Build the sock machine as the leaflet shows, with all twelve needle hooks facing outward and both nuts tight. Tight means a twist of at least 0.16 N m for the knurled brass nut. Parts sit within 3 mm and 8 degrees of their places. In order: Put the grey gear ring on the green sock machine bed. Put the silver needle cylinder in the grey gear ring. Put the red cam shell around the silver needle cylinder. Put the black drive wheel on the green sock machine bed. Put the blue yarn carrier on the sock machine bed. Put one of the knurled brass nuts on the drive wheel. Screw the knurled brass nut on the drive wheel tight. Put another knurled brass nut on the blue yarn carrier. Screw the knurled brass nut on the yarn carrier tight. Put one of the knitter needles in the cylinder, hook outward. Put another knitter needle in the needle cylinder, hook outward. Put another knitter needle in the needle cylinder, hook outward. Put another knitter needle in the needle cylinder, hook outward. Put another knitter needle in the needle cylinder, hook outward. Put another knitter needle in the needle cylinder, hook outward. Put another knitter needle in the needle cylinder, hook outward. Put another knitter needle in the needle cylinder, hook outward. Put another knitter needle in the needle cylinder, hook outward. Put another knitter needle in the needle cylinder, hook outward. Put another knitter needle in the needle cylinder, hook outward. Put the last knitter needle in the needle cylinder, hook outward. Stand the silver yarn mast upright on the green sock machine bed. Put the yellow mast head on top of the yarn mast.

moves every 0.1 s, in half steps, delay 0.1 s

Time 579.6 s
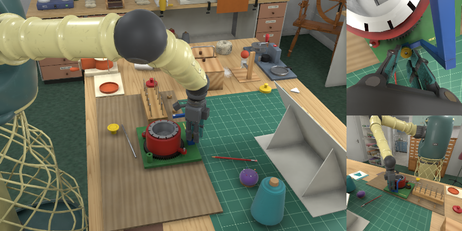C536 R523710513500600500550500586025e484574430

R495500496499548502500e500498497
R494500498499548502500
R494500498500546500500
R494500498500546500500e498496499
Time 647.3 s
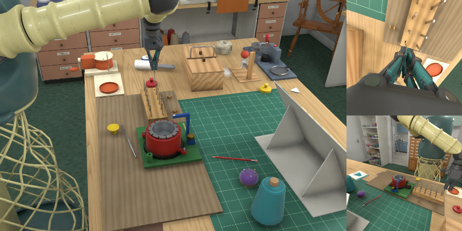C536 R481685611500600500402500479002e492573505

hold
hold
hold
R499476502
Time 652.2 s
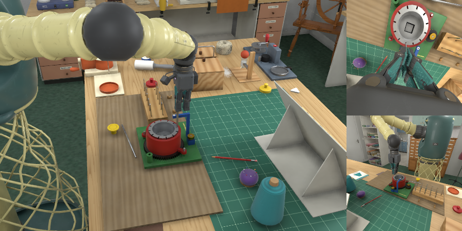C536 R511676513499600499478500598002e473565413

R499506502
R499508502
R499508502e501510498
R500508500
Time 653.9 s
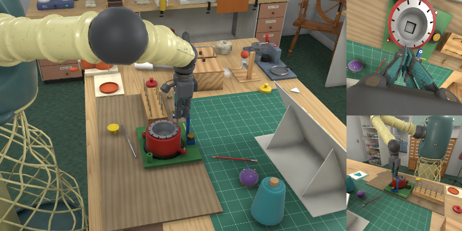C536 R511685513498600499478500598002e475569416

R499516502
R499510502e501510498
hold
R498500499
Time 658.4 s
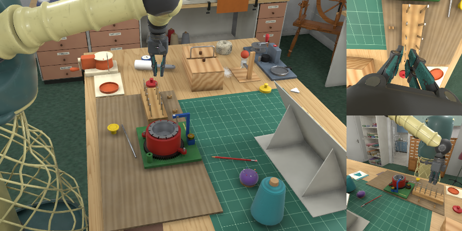C536 R486680590500600500400500499016e493567484

R479524564500468500500e503526564
R483540549501476498500
R489552530501484498500
R497552513e504532522
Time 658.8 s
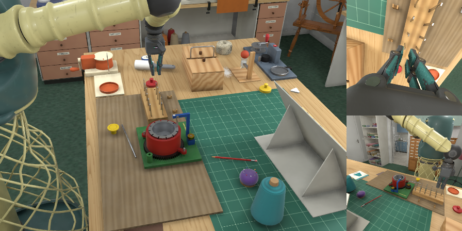C536 R483687600500600499402500481016e494571494

R499542504
R498524499
hold
hold
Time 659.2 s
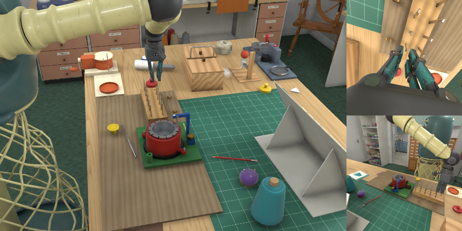C536 R483694601500600500402500479016e494576497

hold
R500512503
R499526504
R497532503
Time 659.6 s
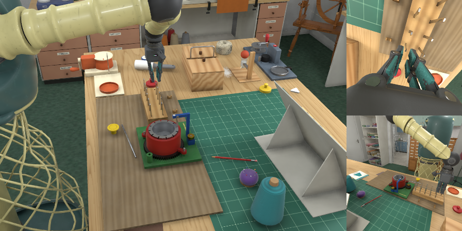C536 R483696601500600500402500479016e494577498

R499530502e505524504
R500522500
R501514498
R500508500
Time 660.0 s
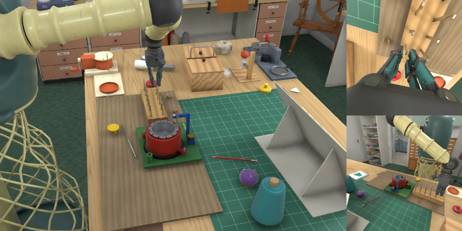C536 R483701601500600500402500479016e495581499

hold
hold
hold
R500500500500500500484
R500500500
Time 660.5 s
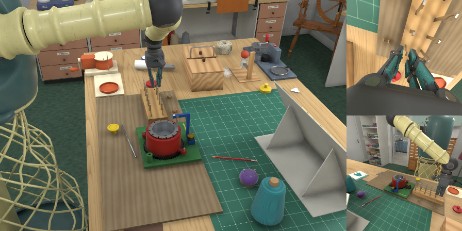C536 R483702601500600500402500479016e495582500

hold
hold
hold
hold
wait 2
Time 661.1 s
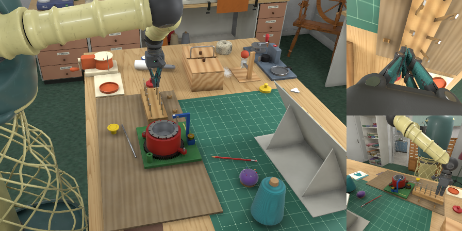C536 R483702601500600500402500479002e495582500

R500478500
R498452499
R498428499e496460480
R499414502
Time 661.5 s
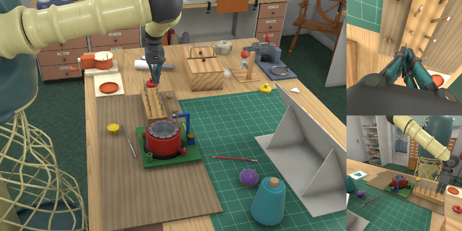C536 R483696601500600500402500479002e495578499

R500408500e493452478
R501410498
R501422493499504502500
R503436484499508502500e492468469
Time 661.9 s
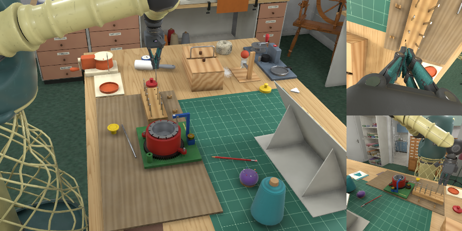C536 R483676601500600500402500480002e493567494

R509452468500520500500
R515468452500530500500
R518476446499534502500
R516482445499536502500e496486444
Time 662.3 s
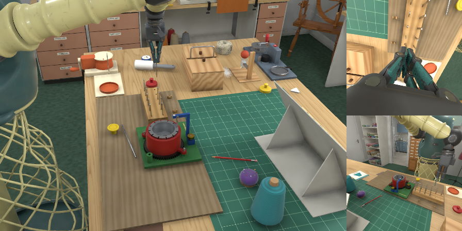C536 R485667593500600500400500496002e491560485

R513484445500536500500
R515486444500534500500
R516482442499534502500e491484444
R515482444499536502500
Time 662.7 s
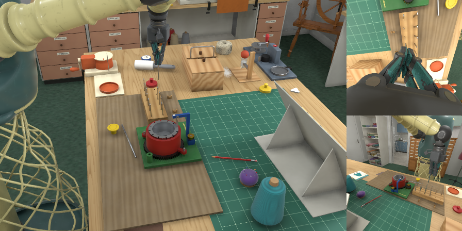C536 R489663579500600500403500526002e489556469

R516484445498536499500e489488445
R516488445498534499500
R516490445500534500500
R516492445499536502500
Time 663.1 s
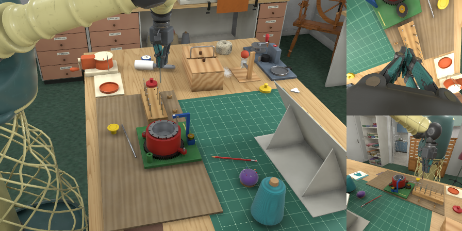C536 R493660567500600501414500550002e486553457

R515494444499536502500e487498448
R518496444498536499500
R518498444498534499500
R515498444500534500500e484500449
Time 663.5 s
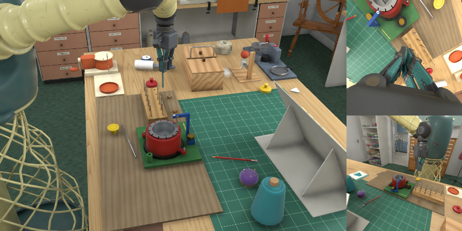C536 R496659555500600500430500571002e483552446

R516498445499536502500
R516500445499536502500
R516500445500534500500e483504450
R516498445498534499500
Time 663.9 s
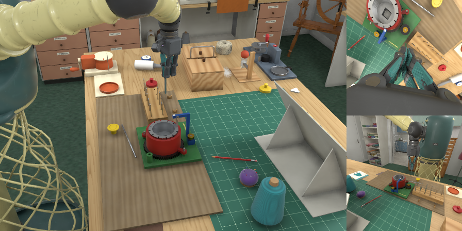C536 R499659544499600500449499586002e480552438

R516498442498536499500e480506450
R516500442500536500500
R515498444500534500500
R515498444497534500500e477506453
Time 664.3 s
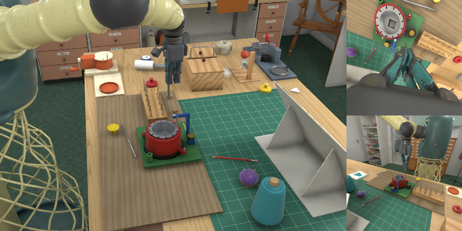C536 R503659530500600501476499597002e474554423

R516498445497536500500
R516500445500536500500
R516500445500534500500
R515500444498534499500e476512455
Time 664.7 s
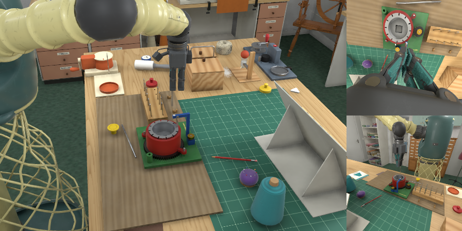C536 R507659517500600500502500600002e469556413

R515500444498536499500
R515508447497534500500
R513524458499526502500
R507538474500516500500e496522486
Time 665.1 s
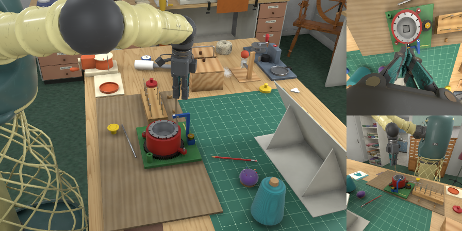C536 R510661506499600500526500597002e464559405

R502534489498508499500
R500520497
R499516502
R499522502
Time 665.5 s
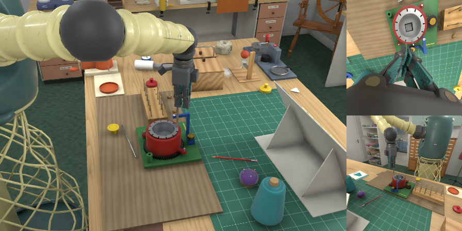C536 R510667505500600499529501596002e465561405

R499524502
R500526500
R500524500e507514501
R499522502
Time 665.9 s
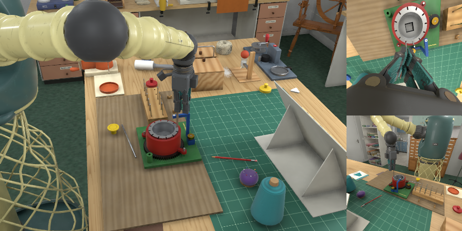C536 R510673504500600499530501596002e466562406

R497518503
R499512502
R499506502
hold
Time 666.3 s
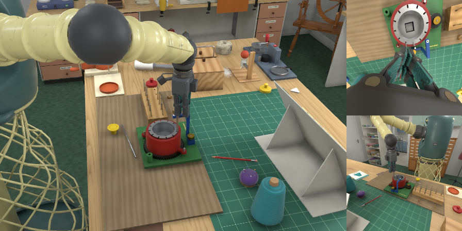C536 R510676505500600499529501596002e468564407

hold
hold
hold
hold
R499498502
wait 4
R496500502
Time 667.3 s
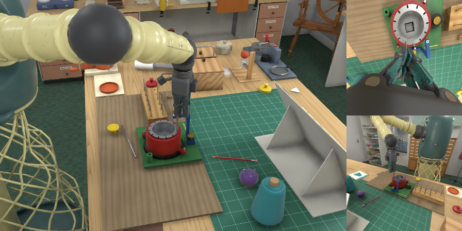C536 R510676505500600499529501596002e468564407

R496502502
R499504502
R499506502
R499508502
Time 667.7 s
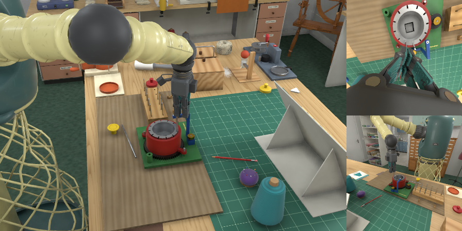C536 R510677505500600499529501596002e468564407

hold
hold
hold
R500504500
R500510500
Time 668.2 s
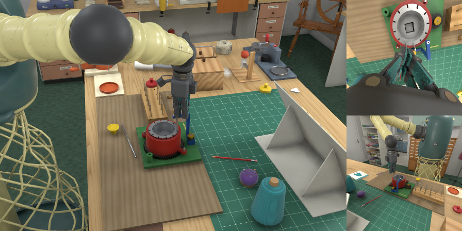C536 R510678505500600499529501596002e468564407

R499518502
R499520502
R499522502
R499522502e504514501
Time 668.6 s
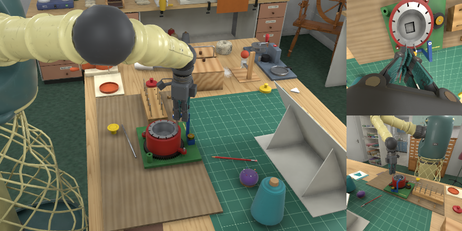C536 R510681505500600499529501596002e469565408

R499522502
R500522500
R500516500
R499512502
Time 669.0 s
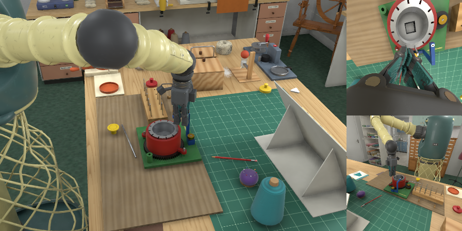C536 R510687505500600499529501596002e471567410

R499508502
R499506502
R500504500
hold
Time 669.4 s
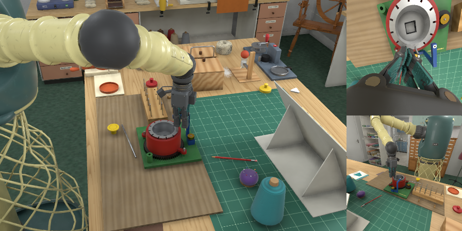C536 R510688505500600499529501596002e471568410

hold
R499502502500500500514
R499500502500500500504
hold
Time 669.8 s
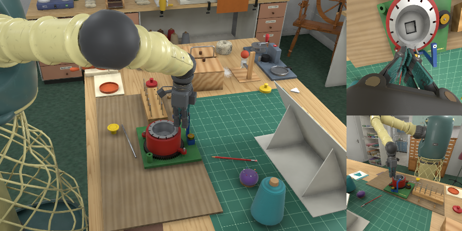C536 R510688505500600499529501596014e471568410

hold
hold
R500498500
R500498500
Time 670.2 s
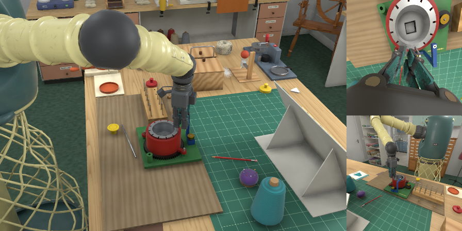C536 R510688505500600499529501596010e471568410

hold
hold
R499486502
R499470502
